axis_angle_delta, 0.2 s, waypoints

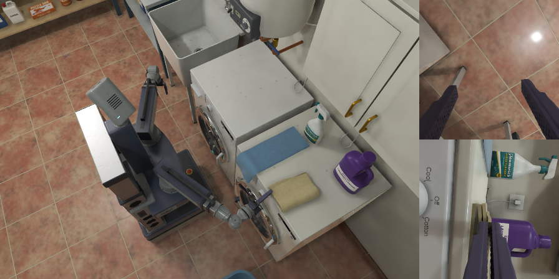R 459 -516 875, 98 19 -3, 3 0 100, 3. L 262 537 644, 0 0 -100, -86 50 0, 80. Camera 17 -845 2367, 19 44 -88, 88 -47 -5

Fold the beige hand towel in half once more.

right position: 0.0 0.4 0.0; rotation: 0.28 -0.96 0.03 0.2; gripper: 0.5
left position: 0.0 0.0 0.0; rotation: 0.08 0.36 -0.93 0.1
